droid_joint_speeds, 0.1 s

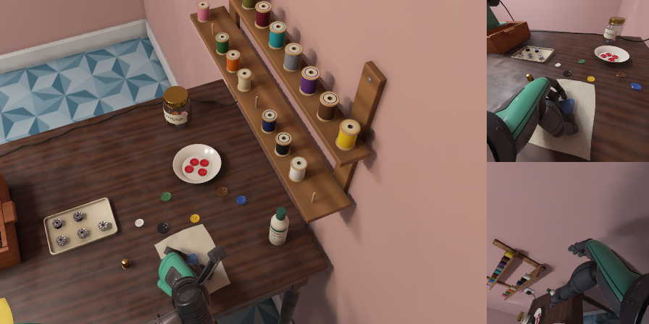R joints 2 23 -30 140 9 -37 98, 416 39 291, 26 96 -9, 96 -26 -4, 96, tips 15 -12 123, 21 106 124, 4 106 125, -13 107 122, -28 104 102. L joints -15 12 7 118 145 92 -48, 337 447 3, 46 31 -83, 56 -83 0, 20, tips 17 -22 107, 17 -70 108, 6 -44 65, -10 -42 58, -21 -41 52. Torso joints 230. Camera 260 16 983, 23 53 -82, 92 -39 1

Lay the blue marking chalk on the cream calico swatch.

[0.00, 0.00, 0.00, 0.00, 0.00, 0.00, 0.00, 0.00, 0.000, 0.000, 0.000, 0.000, 0.000, 0.000, 0.000, 0.000, 0.000, 0.000, 0.000, 0.000, 0.000, 0.000, 0.000, 0.00, 0.00, 0.00, 0.00, 0.00, 0.00, 0.00, 0.83, 0.000, 0.000, 0.000, 0.000, 0.000, 0.000, 0.000, 0.000, 0.000, 0.000, 0.000, 0.000, 0.000, 0.000, 0.000, 0.000]
